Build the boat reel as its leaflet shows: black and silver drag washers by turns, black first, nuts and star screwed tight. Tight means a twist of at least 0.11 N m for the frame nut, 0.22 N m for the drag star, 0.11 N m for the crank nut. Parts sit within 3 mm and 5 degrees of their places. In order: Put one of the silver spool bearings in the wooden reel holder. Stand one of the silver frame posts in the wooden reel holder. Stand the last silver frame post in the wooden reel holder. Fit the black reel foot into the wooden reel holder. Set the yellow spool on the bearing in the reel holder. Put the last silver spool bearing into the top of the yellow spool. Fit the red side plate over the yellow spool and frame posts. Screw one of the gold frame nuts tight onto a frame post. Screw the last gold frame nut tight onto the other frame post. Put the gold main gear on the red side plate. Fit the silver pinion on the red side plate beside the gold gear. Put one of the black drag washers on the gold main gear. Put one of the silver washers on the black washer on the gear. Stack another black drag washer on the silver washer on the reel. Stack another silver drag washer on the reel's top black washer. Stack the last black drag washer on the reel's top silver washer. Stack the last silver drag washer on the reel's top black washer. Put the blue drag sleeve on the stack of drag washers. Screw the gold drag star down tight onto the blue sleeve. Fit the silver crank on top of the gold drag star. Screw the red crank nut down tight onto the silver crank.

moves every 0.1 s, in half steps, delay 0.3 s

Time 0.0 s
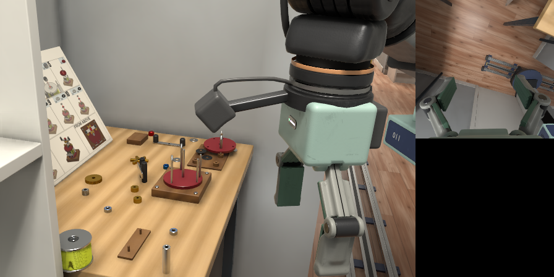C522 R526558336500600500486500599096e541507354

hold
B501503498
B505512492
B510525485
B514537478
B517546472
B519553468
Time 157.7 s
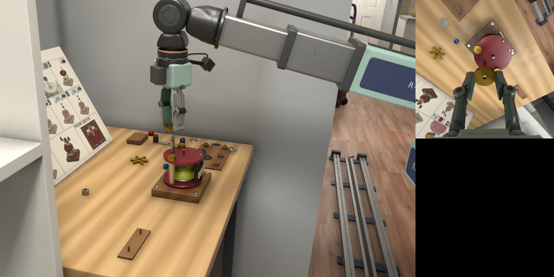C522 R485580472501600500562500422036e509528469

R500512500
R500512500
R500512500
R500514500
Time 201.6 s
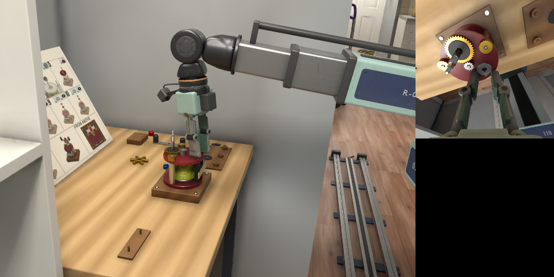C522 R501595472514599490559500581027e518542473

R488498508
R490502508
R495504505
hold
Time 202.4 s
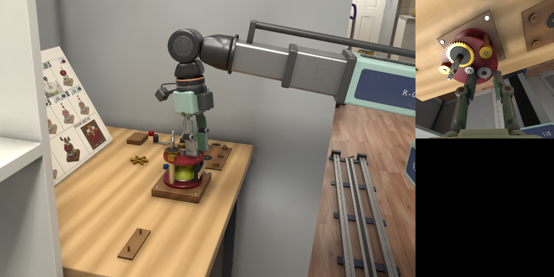C522 R500595473514599490559500581031e516542474

R498504498
R498502498
R498500498
R498498498
R500494500
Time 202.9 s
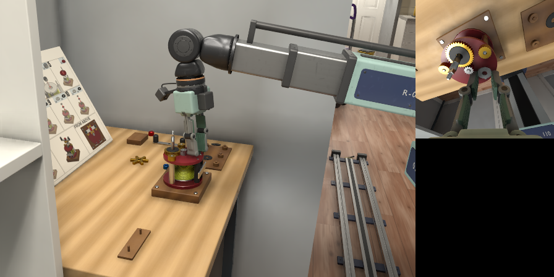C522 R500595473514599490559500581023e516542475

R500490500
R500484500
R500484500
hold
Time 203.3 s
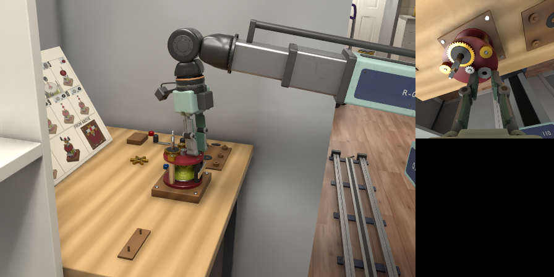C522 R500594473514599490559500581023e516541474

hold
hold
R492478499
R484456497
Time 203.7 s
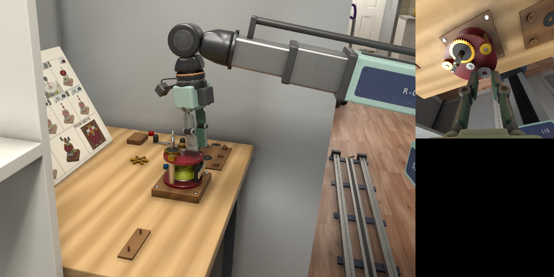C522 R500592473514599490559500581023e516539474

R468428495502500502500
R456418494
R444434494504500503500
R440464494504502503500
R456498496
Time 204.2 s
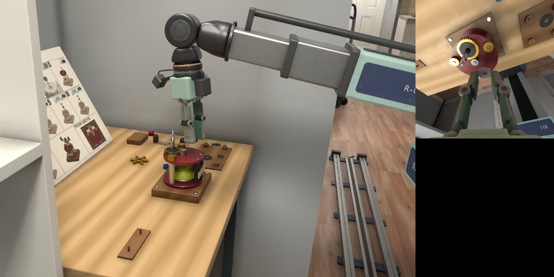C522 R497586472514599490559500581023e514534474

R476518498
R494520499
hold
hold
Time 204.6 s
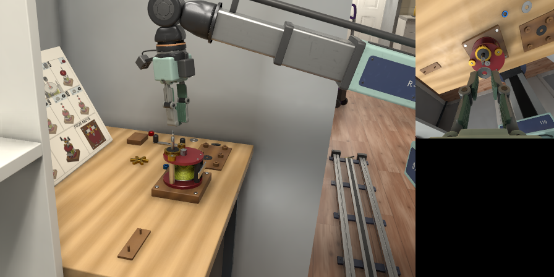C522 R487578472512599492560499580023e504527473

hold
hold
R500502502
R500502502498500500500
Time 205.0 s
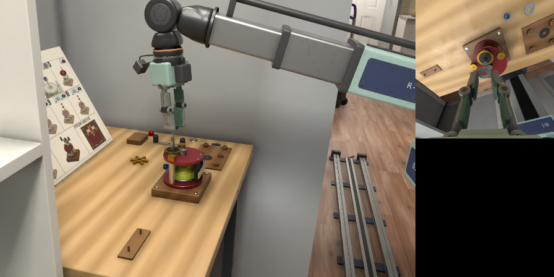C522 R487580471512599492560499580023e504528473

R500502502
R500502502
R500506502
R500510502
R500512502
R500512502
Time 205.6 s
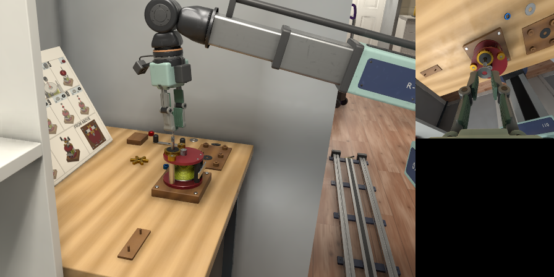C522 R487580472512599491560500580023e504529473

R502514502
R502514500
R502512500
R500508500
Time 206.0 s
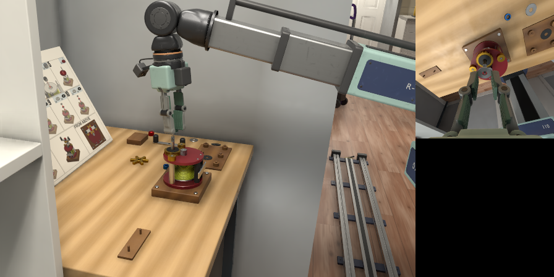C522 R487582472512599491560500580023e504530473

R500508500
R500500500
hold
hold
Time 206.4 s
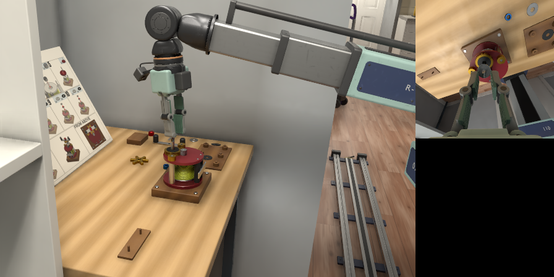C522 R487584472512599491560500580021e504532474

hold
hold
R500500500500500500511
hold
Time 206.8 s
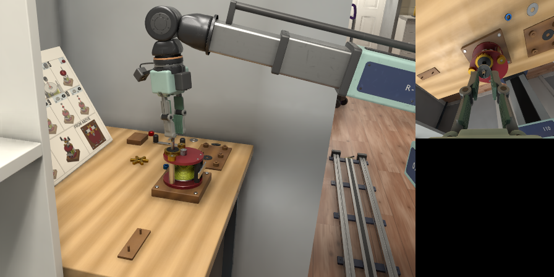C522 R487584472512599491560500580021e504532474

hold
hold
hold
hold
hold
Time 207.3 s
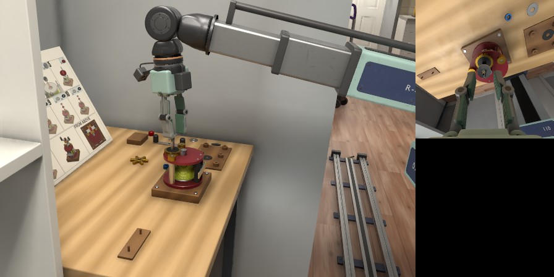C522 R487584472512599491560500580032e504532474

hold
R500488500
R500478502
R500470500
R500470500500504500500
R498478500504524501500
R498488500508548501500
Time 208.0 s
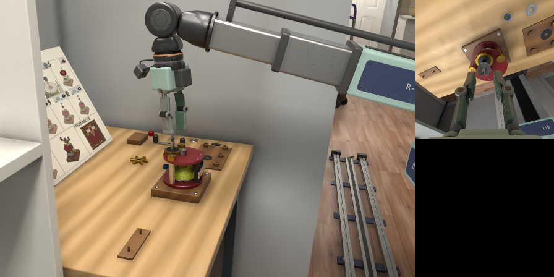C522 R487582472512599491560500580032e504530474

R498498502512572502500
R496504501514588502500
R496506501514596502500
R496506501511598504500
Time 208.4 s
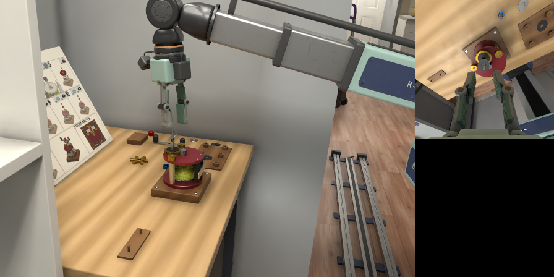C522 R487578472510599492573498568032e505527473

R498506502511598506500
R498508500509594506500
R498508500507578505500
R500506500505558505480
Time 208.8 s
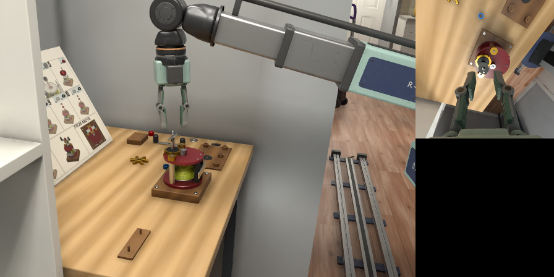C522 R486579472505600496599496517032e507527472

R500504502503534505500
R500502500502516502500
R500500500
hold
